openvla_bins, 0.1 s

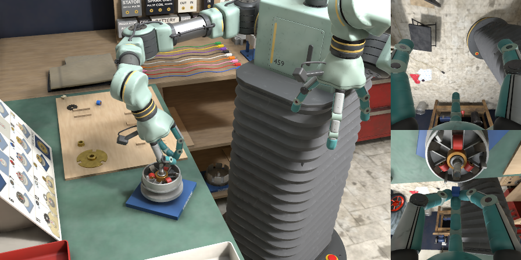R -56 68 1152, 41 72 56, 28 -68 68, 4, tips 0 -15 146, 10 7 146, -2 1 145. L 278 -19 903, -2 84 54, -73 -38 56, 142, tips 0 82 147, 71 -41 147, -71 -41 147. Base. Camera 1601, 2 -84 -54

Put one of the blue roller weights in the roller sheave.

128 130 130 128 128 128 0 128 128 128 128 128 128 128 128 128 128 128 128 128 128 128 255 128 128 128 128 128 128 128 128 128 128 128 128
